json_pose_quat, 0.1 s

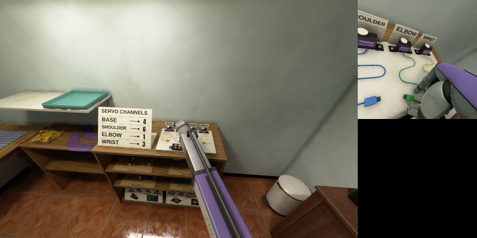R 736 305 47, -2 6 -100, 81 -58 -5, 5, tips 15 30 122, 16 64 123, 6 37 86, -9 31 78, -18 32 70. Base. Camera 42 197 705, 81 23 -55, 27 -96 0
{"arm": {"position": [0.736, 0.305, 0.047], "rotation": [0.029, -0.889, -0.456, -0.005], "gripper": 0.005, "thumb": [0.015, 0.030, 0.122], "index": [0.016, 0.064, 0.123], "middle": [0.006, 0.037, 0.086], "ring": [-0.009, 0.031, 0.078], "little": [-0.018, 0.032, 0.070]}, "base": [0.000, 0.000, 0.000]}

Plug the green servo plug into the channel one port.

{"arm": {"position": [0.738, 0.303, 0.034], "rotation": [0.029, -0.889, -0.457, -0.005], "thumb": [0.014, 0.031, 0.122]}}
